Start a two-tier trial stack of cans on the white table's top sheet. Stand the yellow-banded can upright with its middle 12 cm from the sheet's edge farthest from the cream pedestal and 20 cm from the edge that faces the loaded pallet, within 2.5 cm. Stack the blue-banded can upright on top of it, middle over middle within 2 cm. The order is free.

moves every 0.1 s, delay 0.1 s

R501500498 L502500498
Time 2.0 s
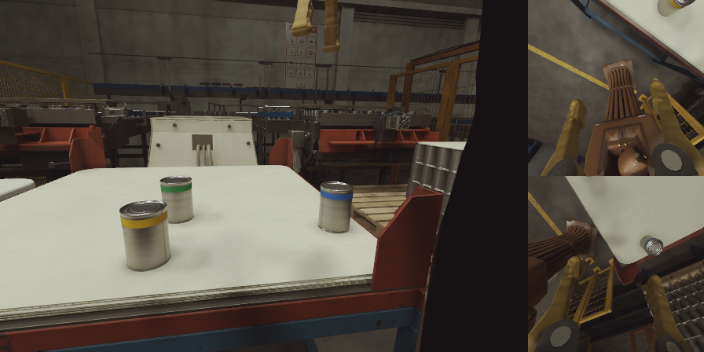C514 R521471361500600500558501581100e525406283 L438485284500600500558501581100e454415207

R495503497501500501500
R484511496503501503500 L502499499
R470522493504502505500
R457530490506502507500
R448535488507502509500
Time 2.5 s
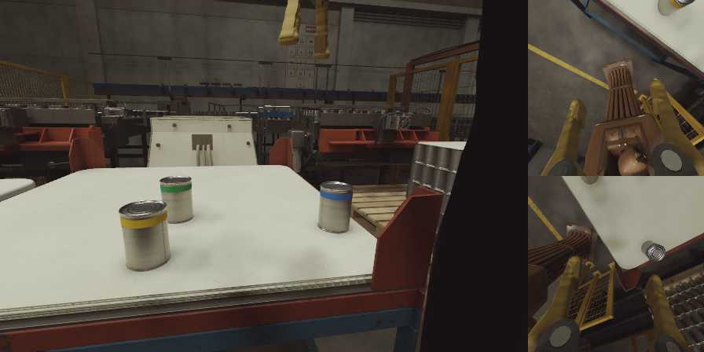C514 R511478359494600504560500580100e521406280 L438485284500600499558501581100e454415208

R443539487508502510500
R442540487508503510500e466516498
R441541486509503510500e465518500
R441541487508503510500e464519503
R440541486508502510500e466520506
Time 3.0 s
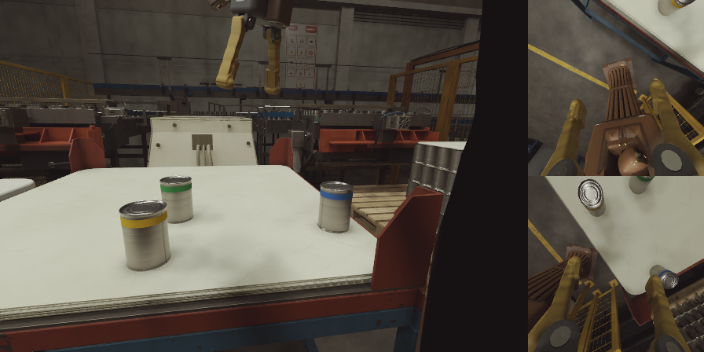C514 R486495355482597516563499578100e513409275 L438485284500600500558501581100e454415208

R441542488508502510500e466522511
R442544489508502510500e472521519
R444546491508503510500e476521528
R445548493508503511500e477523536
R449550497507503510500
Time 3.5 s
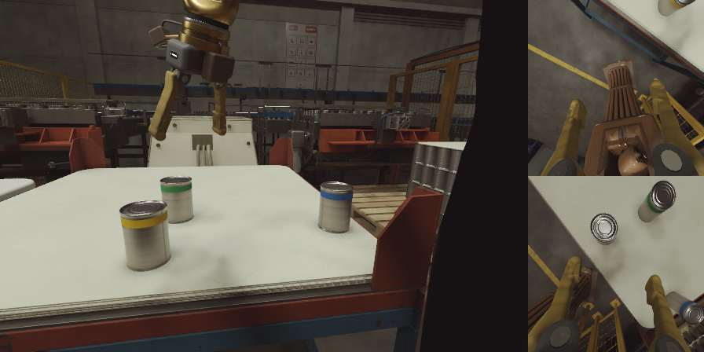C514 R465512351472592526565499576100e506413278 L438485284500600500558500581100e454415208

R454551501506502509500
R464548505
R474542507502501504500
R485530507
R493518504
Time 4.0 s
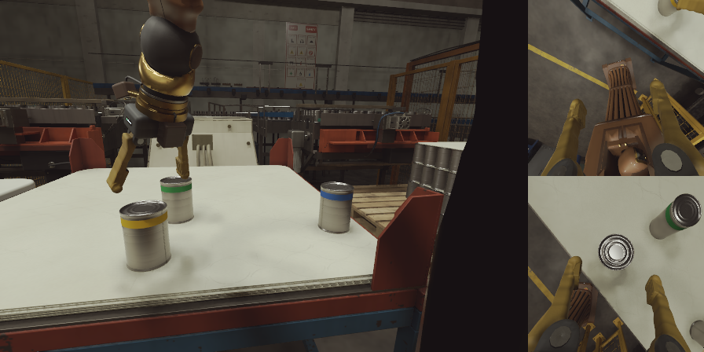C514 R450530353466589530567500575100e502422293 L438485284500600500558500581100e454415207

R499508502
hold
R503501500
hold
hold
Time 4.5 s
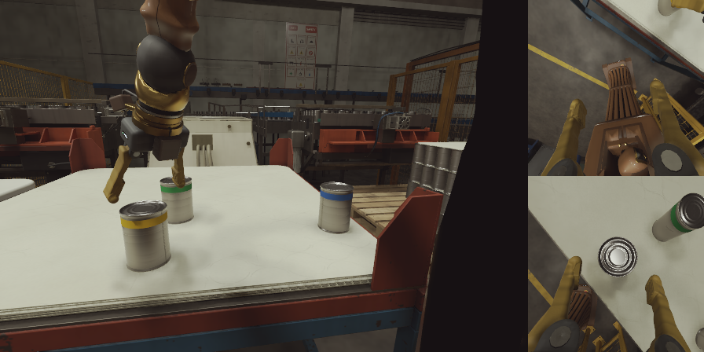C514 R448532353465589531566500575100e502424296 L438485284500600500558500581100e454415208

hold
hold
R505500499
hold
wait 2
R501509503
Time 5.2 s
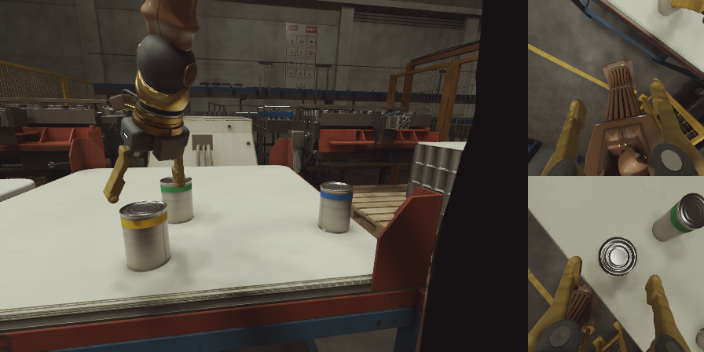C514 R449532353465589531566500575100e502423296 L438485284500600500558500581100e454415208

R497519507
R493532513501501500500
R490539516
R489542516
R490540514
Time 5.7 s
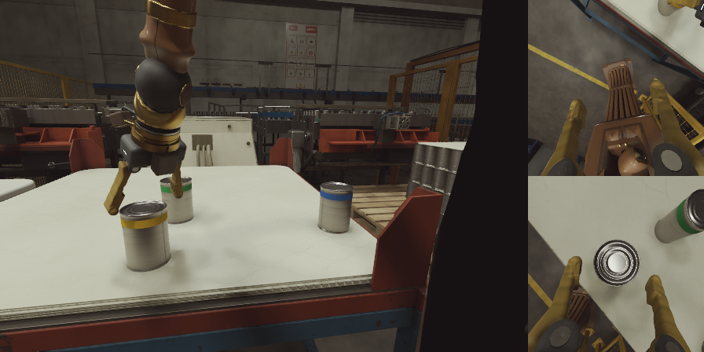C514 R444544358466589531567500575100e498433304 L438485284500600500558500581100e454415207

R493533511
R496525508
R500515505
R503508502
hold
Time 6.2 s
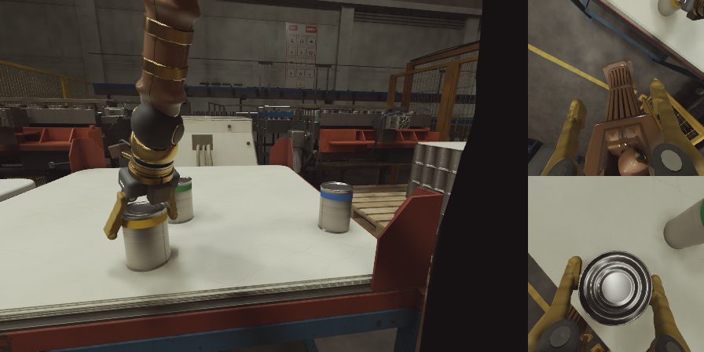C514 R440553361466589531567500575100e495442309 L438485284500600500558500581100e454415207

hold
hold
R506501500500501501460
R506501500500501500460
R506501500500501500460
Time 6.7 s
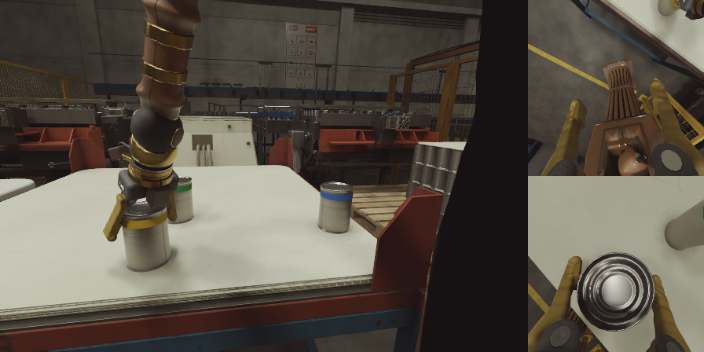C514 R440553362465588531567500575096e495442310 L438485284500600500558500581100e454415208

R506501500500501500490
R506496500500501501490
R506486500500501501490
R506476500
R506469500e477502469
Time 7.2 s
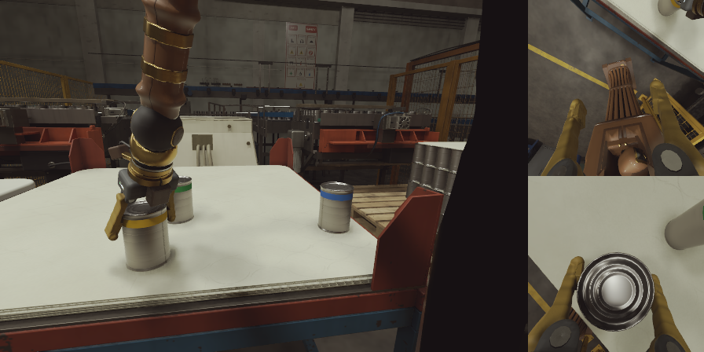C514 R440550361465588531567500574094e495440307 L438485284500600499558501581100e454415207

R505471498501500500500
R505480499
hold
hold
hold
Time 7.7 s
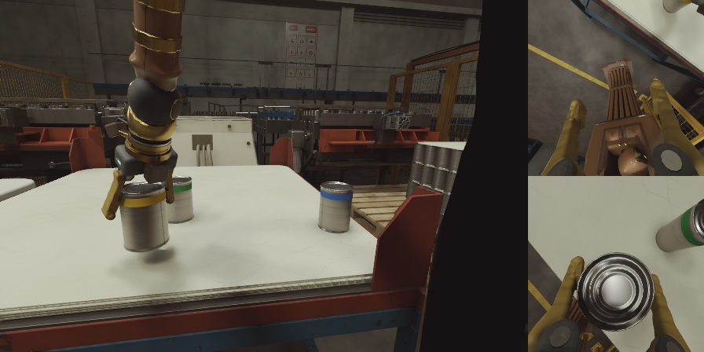C514 R440543361465588531566499575094e493435301 L438485284500600499558501581100e454415208

hold
R517499502500503501500
R530500505500505501500
R549500509500508500500
R562501512500510500500
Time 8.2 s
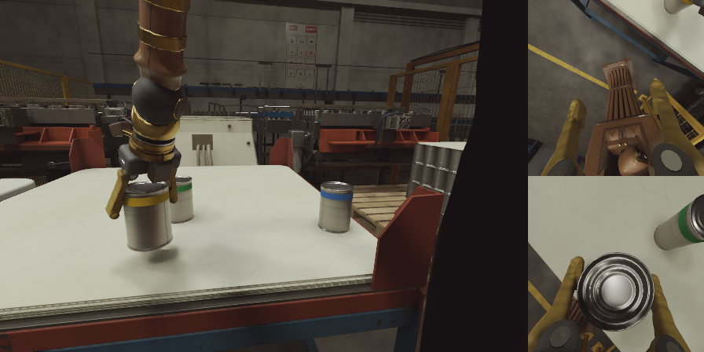C514 R445543362466588533569500573094e499433306 L438485284500600500558500581100e454415208

R571501513500511500500
R575501513499512500500
R578501513499512500500
R578501513499513500500
R578501513500513499500e540505522
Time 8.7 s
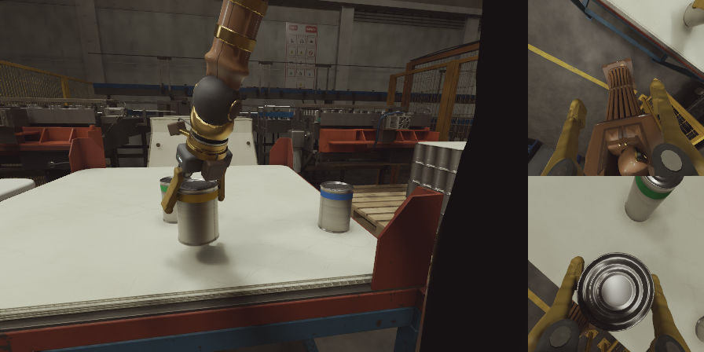C514 R471543368470588537578500562094e526429321 L438485284500600499558500581100e454415207

R577501514500512499500e538506517
R577502514500511499500e536507514
R576504514500511499500e531508510
R572508512500511499500e526511510
R565511511500511499500e520515510
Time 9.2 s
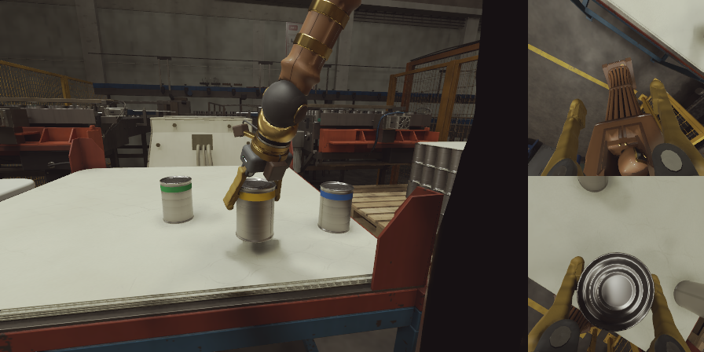C514 R502545375477588541588501548094e552431328 L438485284500600499558500581100e454415207

R553516508500510499500e512519512
R541519507500508499500e504522514
R527518504e495521514
R518515502501503500500e488518513
R510508499e482512510
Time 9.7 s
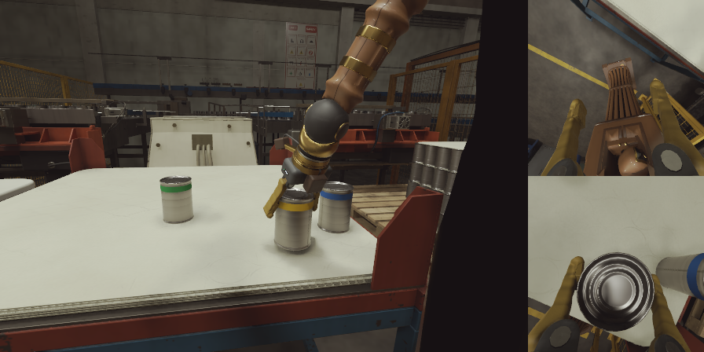C514 R516553378481588543592501539094e565439331 L438485284500600499558501581100e454415207

R507503498
hold
hold
hold
hold
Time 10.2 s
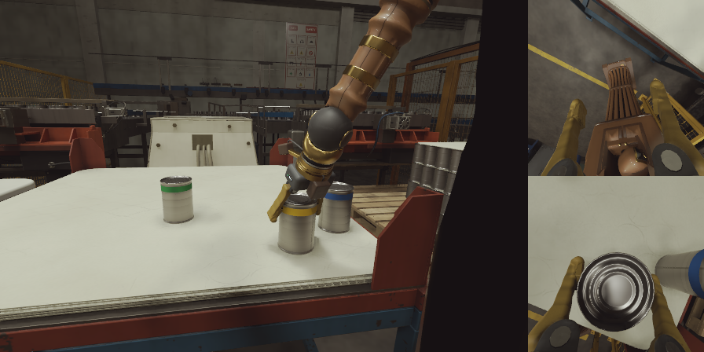C514 R517553379482588544592500539094e565439332 L438485284500600500558500581100e454415208

R503498498
hold
hold
hold
R503498498500500500500
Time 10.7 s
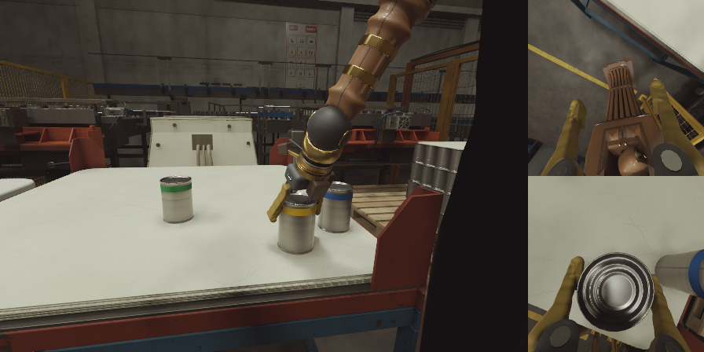C514 R517553378482588544592500539094e564439332 L438485284500600499558501581100e454415207

R503498498
hold
hold
R504499499500500500514
hold
R504499499
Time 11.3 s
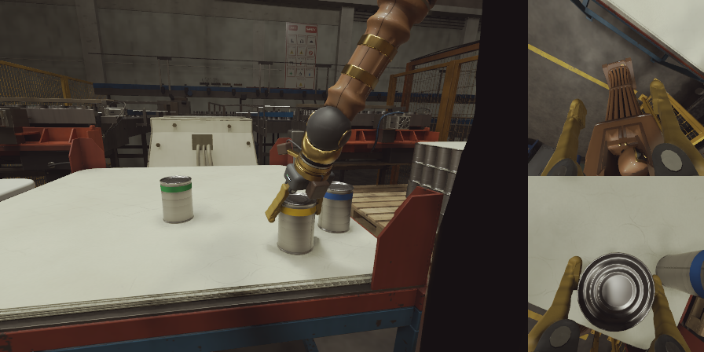C514 R516553378482588543592500539100e564439332 L438485284500600500558500581100e454415208

hold
R505497498
R508491495
R511482490500501500500
R513470484501502500500
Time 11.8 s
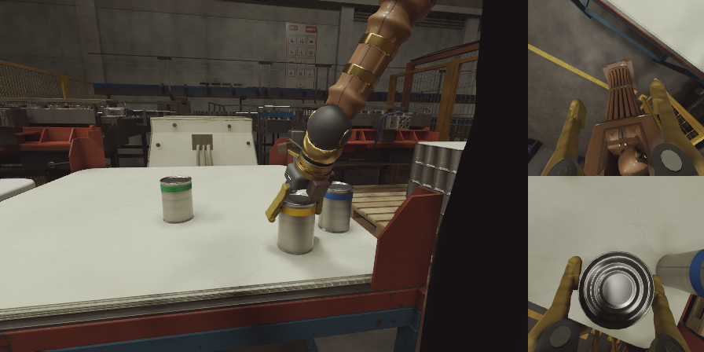C514 R517550376481588543592500539100e565437330 L438485284500600499558501581100e454415207

R515459481501503500500
R520450480502506500500
R527447485502508501500
R537452498503511501500
R546461513503512501500
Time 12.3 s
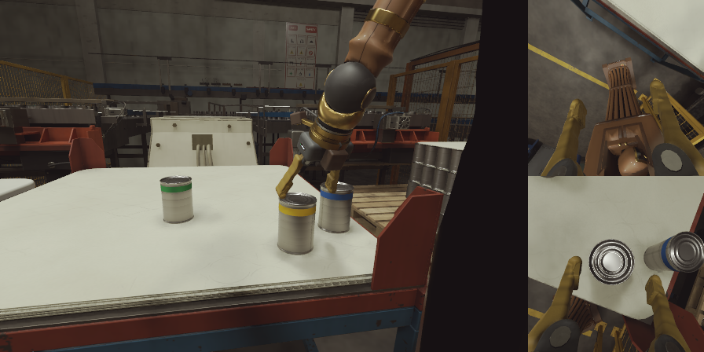C514 R526532372484587547595501530100e567421316 L438485284500600499558501581100e454415208

R551474529503511500500
R551486539503510500500
R545492545504509502500
R540501542504508502500
R531509534503506501500
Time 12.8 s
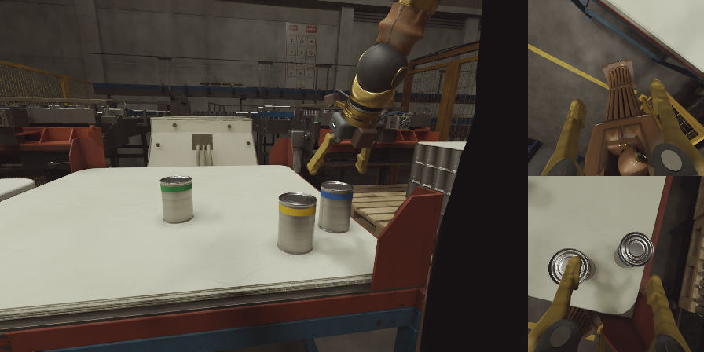C514 R543529387489585552598502518100e568419313 L438485284500600500558500581100e454415208

R522514525
R513514514
R507509507
hold
hold
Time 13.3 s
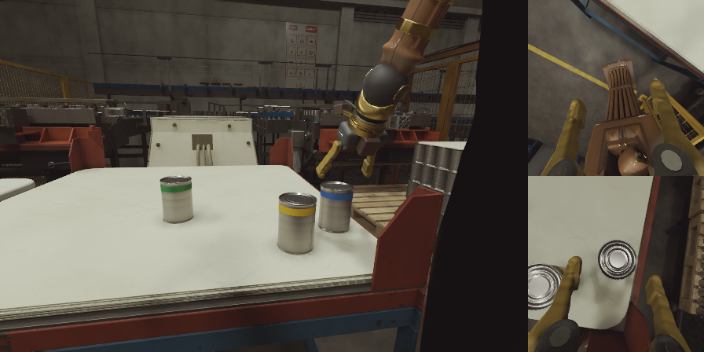C514 R547533393491585553599501516100e570424319 L438485284500600500558500581100e454415208

hold
hold
R503500499
R503507503
R504516508500501499500
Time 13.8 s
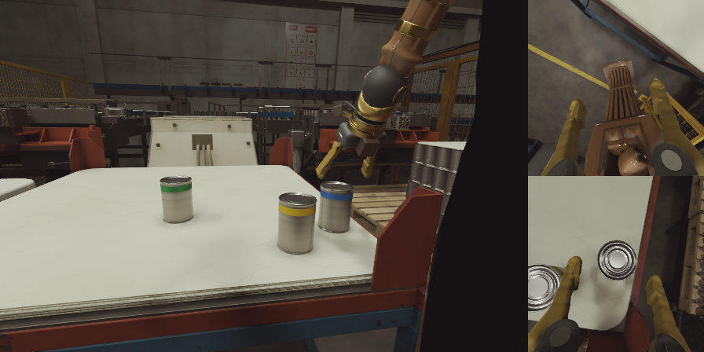C514 R546534393491585553599501516100e571425319 L438485284500600500558500581100e454415208

R504528514e480529531
R503535518e480536535
R502537520500501499500e480539535
R503534519
R503527516
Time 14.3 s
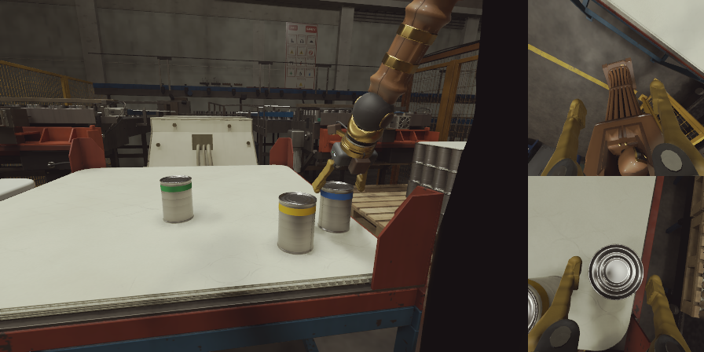C514 R546548401493585552599500515100e571437329 L438485284500600500558500581100e454415207

R503520511
R503511506
hold
hold
hold
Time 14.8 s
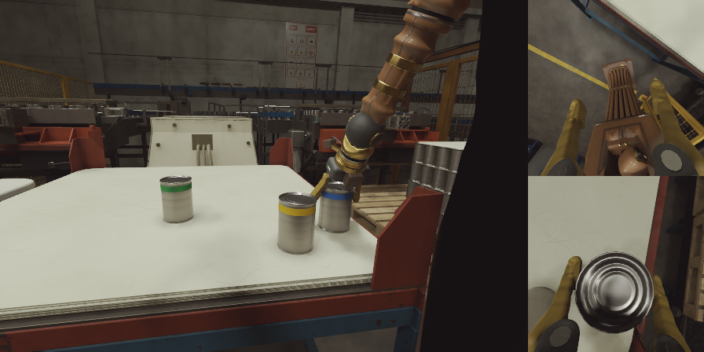C514 R546553404493585552599500515100e571443333 L438485284500600500558500581100e454415208

hold
hold
R505497498500500500460
R505497498500500500460
R505497498501500500460
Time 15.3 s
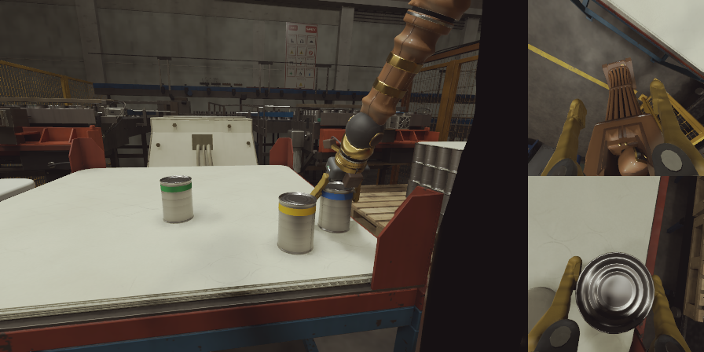C514 R545553404492585552599500515094e571443333 L438485284500600500558500581100e454415208

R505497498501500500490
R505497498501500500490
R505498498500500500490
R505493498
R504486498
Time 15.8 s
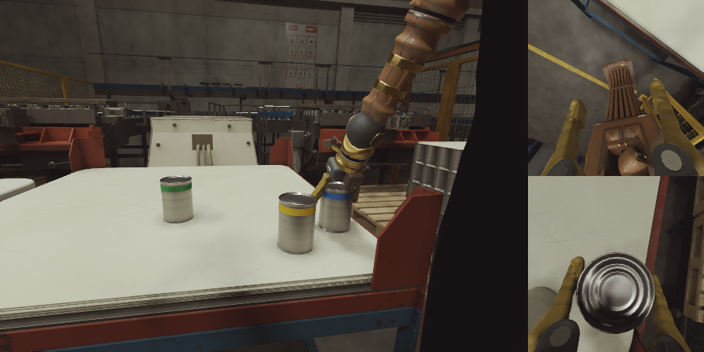C514 R546553404492585552599500515093e571443332 L438485284500600499558501581100e454415208

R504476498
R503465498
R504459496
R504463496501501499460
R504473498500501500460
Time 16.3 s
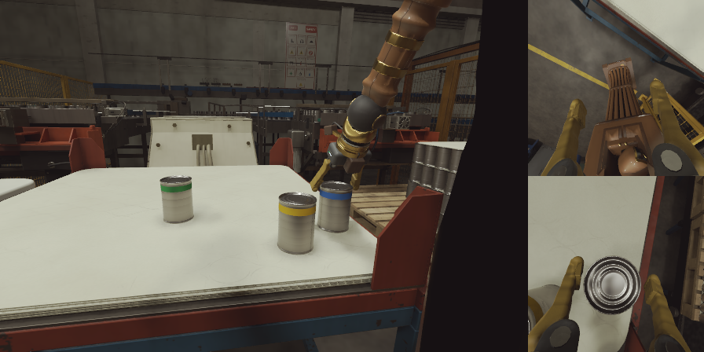C514 R545540404492585552599500515095e565434328 L438485284500600500558500581100e454415208

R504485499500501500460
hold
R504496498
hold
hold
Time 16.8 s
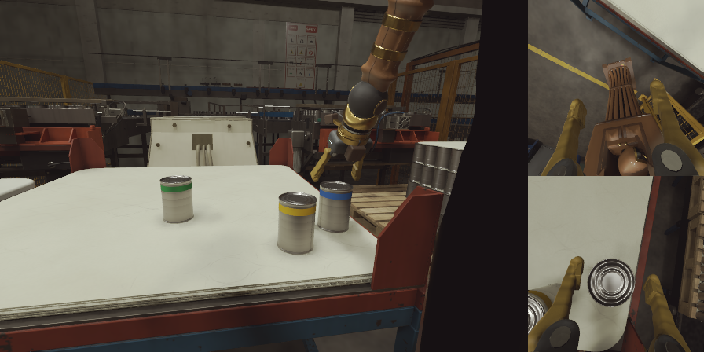C514 R545538404492585552599500515095e561431327 L438485284500600500558501581100e454415208

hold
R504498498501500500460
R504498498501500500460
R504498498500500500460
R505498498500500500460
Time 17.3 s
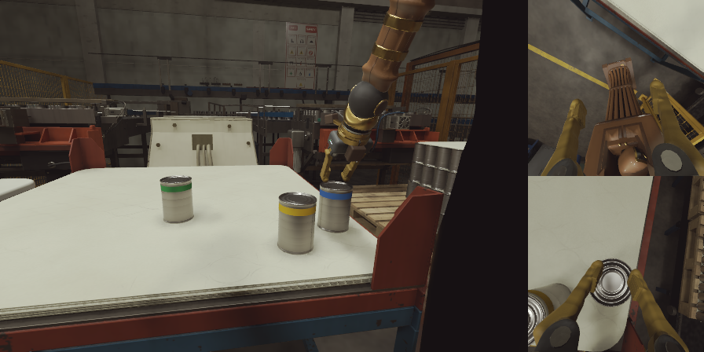C514 R545538404492585552599500515016e562431327 L438485284500600500558500581100e454415208

hold
R504498498
R504498498501500500540
R504498498501500500540
R504498498500501500540
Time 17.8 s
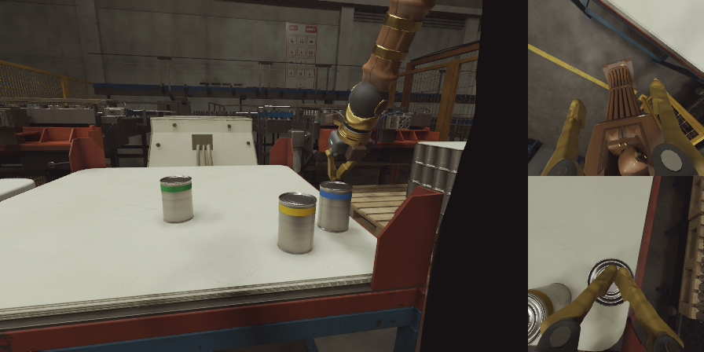C514 R545538404492585552599500515018e562431327 L438485284500600500558500581100e454415208

R504498498500501499540
R504498499500501499540
R503498498501500500540
R504498498501500500534
hold
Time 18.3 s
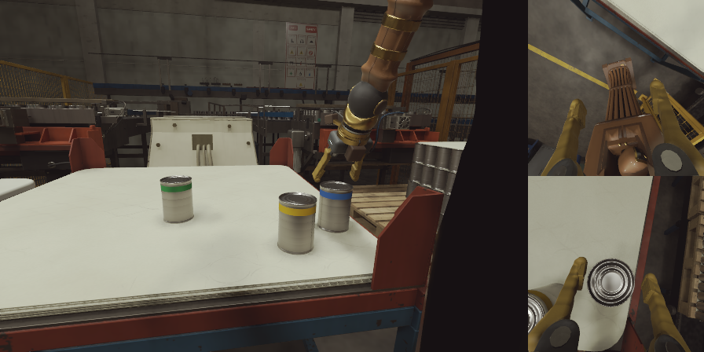C514 R545538404492585552599500515100e562431327 L438485284500600500558500581100e454415208

hold
hold
R503503499
R503511501
R504522501
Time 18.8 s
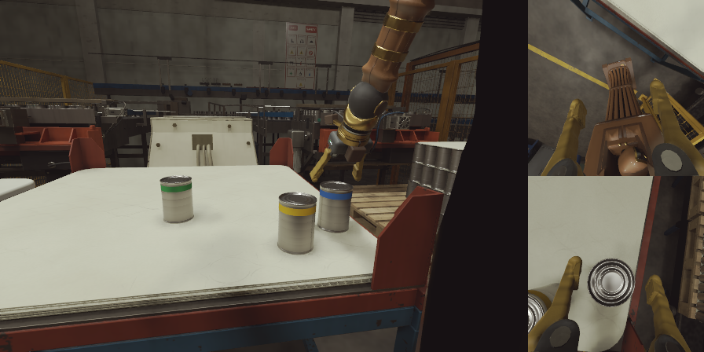C514 R545540404492585552599500515100e563432327 L438485284500600500558500581100e454415208

R504530501
R505532500
R505528499
R505519498
R505509497
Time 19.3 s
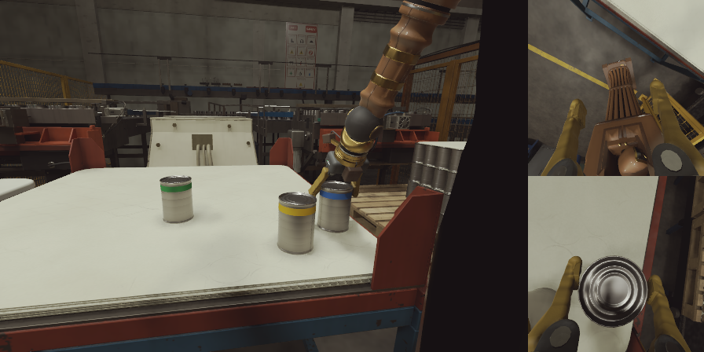C514 R545552405492585552599500515100e569442332 L438485284500600500558500581100e454415207

hold
hold
hold
hold
R504497498500500499460
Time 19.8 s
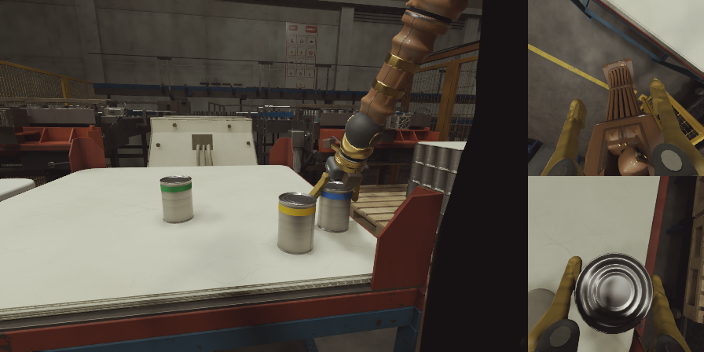C514 R545553405492585552599500515100e570443333 L438485284500600500558500581100e454415208

R505497498500500499460
R505498498501500499460
R505498498501500500490
R505494498501500500490
R505486498500500500490
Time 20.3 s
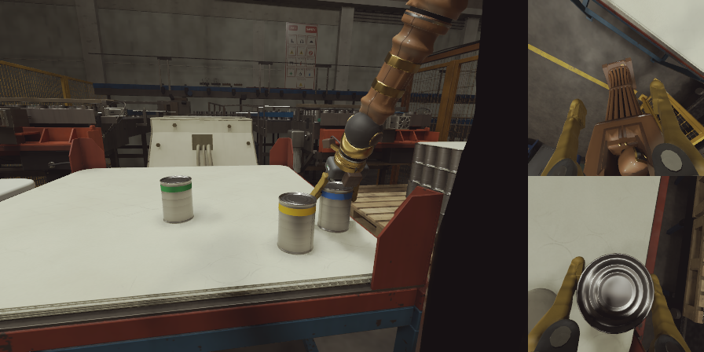C514 R545553405492585552599500515092e570443333 L438485284500600499558501581100e454415207

R504476498
R503464499
R503460498
R503460497
R503469497
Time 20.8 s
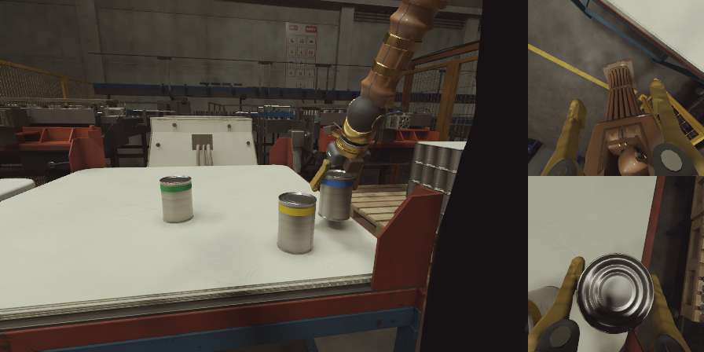C514 R545541405492585552599500516092e564434329 L438485284500600499558501581100e454415208

R504480497
hold
hold
hold
hold
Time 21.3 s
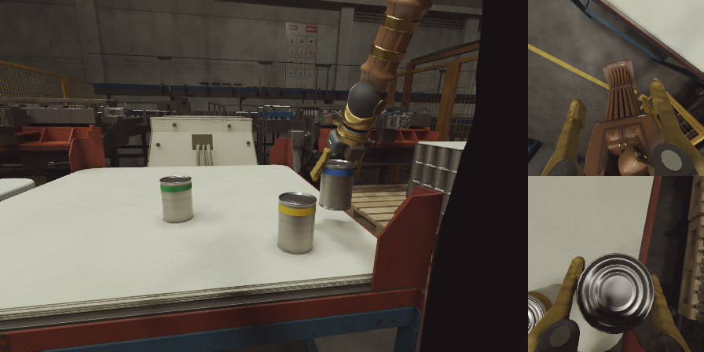C514 R545538405492585552599500516092e561431327 L438485284500600499558501581100e454415207

hold
hold
R505495497
hold
hold
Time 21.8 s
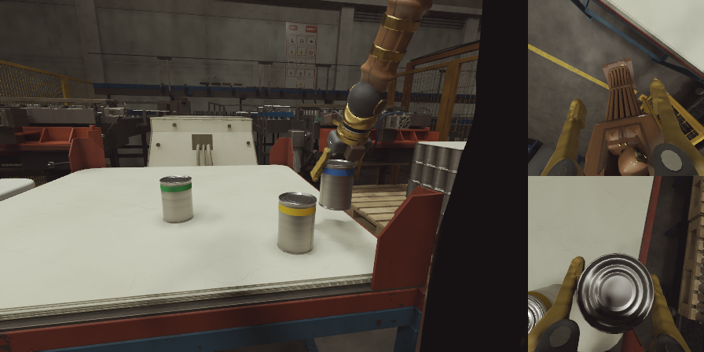C514 R545538405492585552599500516092e561431327 L438485284500600499558501581100e454415207

R504496497
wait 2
R496488496
R486479495
R473467492
R464461488e413484484
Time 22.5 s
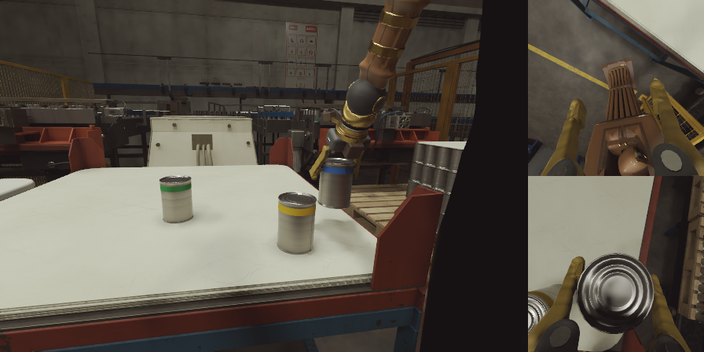C514 R542535404492585552599500516092e555427324 L438485284500600499558501581100e453415207

R457456481500501499500
R455456475
R457460463501501500500
R463467454
R475480448
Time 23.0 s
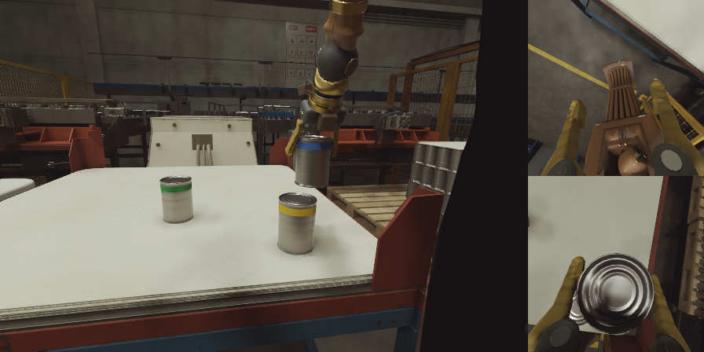C514 R522518394493585553599499515092e532416309 L438485284500600499558501581100e454415207

R487495449500502500500
R497512460
R502523474
R504525487
R505520494499500501500
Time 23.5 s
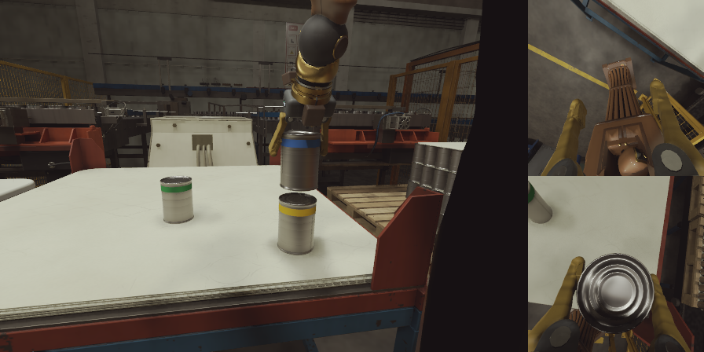C514 R517521380494585553599499514092e540412307 L438485284500600500558500581100e454415208

R505511496
hold
hold
hold
hold
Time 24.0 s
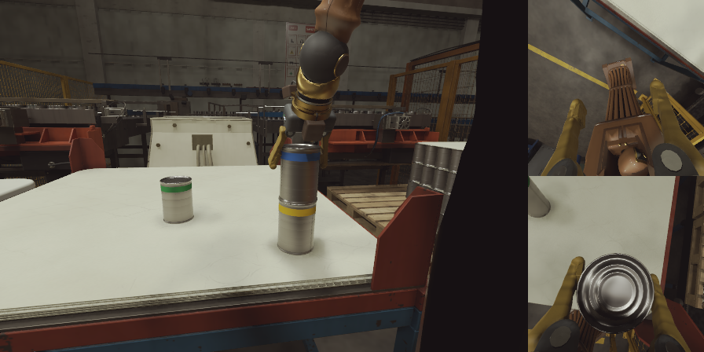C514 R517525379493585552599500514092e544414310 L438485284500600500558500581100e454415208

R504499498
hold
hold
hold
R503498498
hold
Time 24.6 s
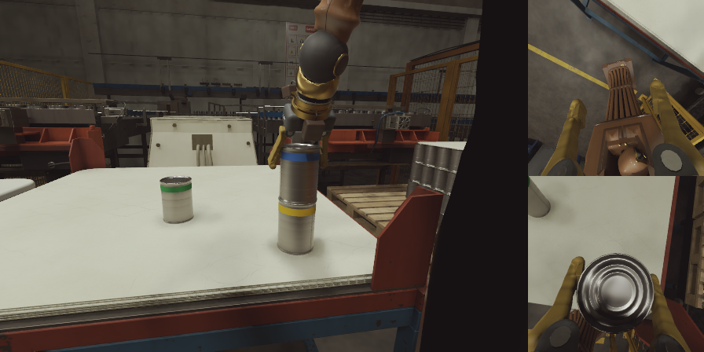C514 R517525379493585552599500514092e544414310 L438485284500600500558501581100e454415208

hold
hold
hold
hold
R505500498501500500514
hold
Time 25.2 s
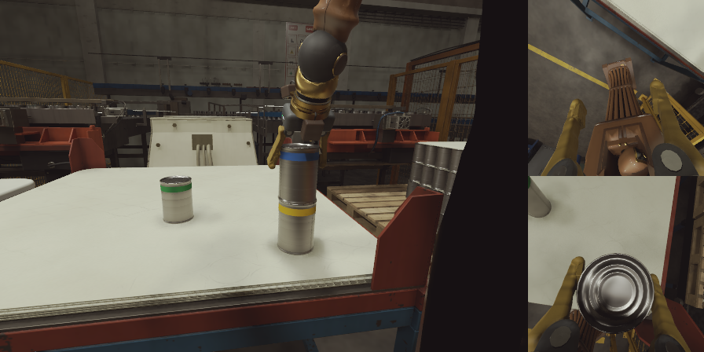C514 R517525379493585552599500514092e544414310 L438485284500600499558501581100e454415207

hold
hold
R505497495
R506489490500501500500
R508477483
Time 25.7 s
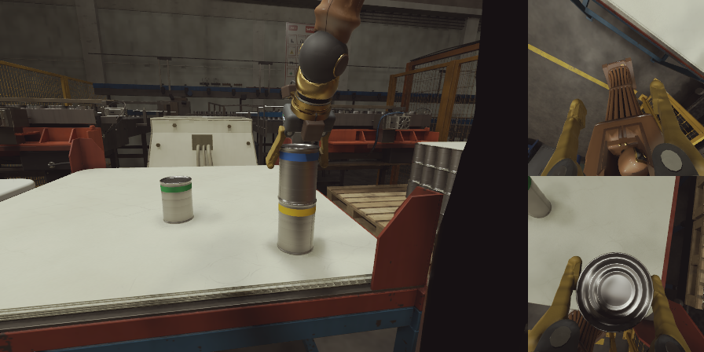C514 R517524378492585553599500515100e544413309 L438485284500600499558501581100e454415207

R509463476
R508453472
R506446470
R505447471
R504454474
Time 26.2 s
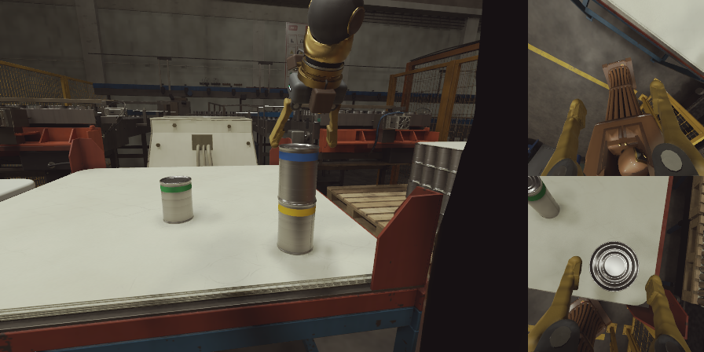C514 R519506369492584553599500514100e530405284 L438485284500600499558501581100e454415208

R505465480
R505480488
hold
hold
hold
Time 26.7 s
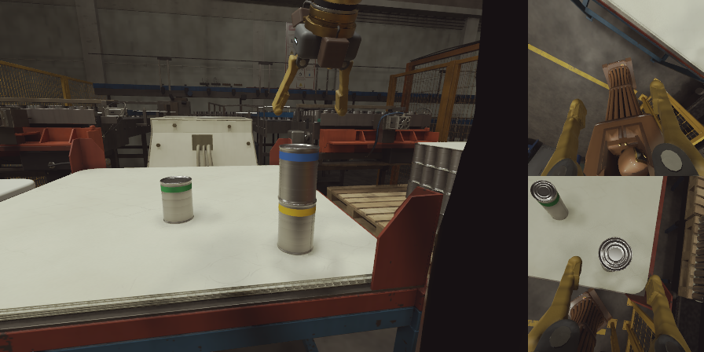C514 R519498364493585553599500514100e521405271 L438485284500600499558501581100e454415208

hold
hold
hold
hold
R503499500
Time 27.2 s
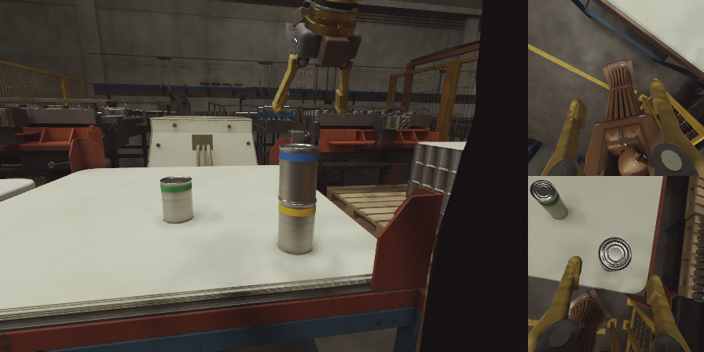C514 R519498364493585553599500514100e521405271 L438485284500600500558500581100e454415208

R503499500
hold
hold
hold
hold
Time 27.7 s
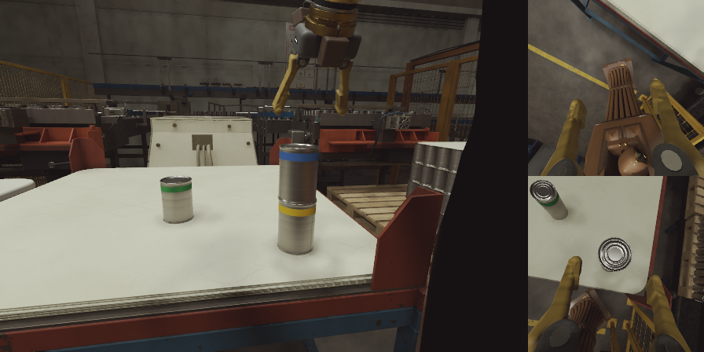C514 R519498364493585553599500514100e521405271 L438485284500600500558500581100e454415208

done
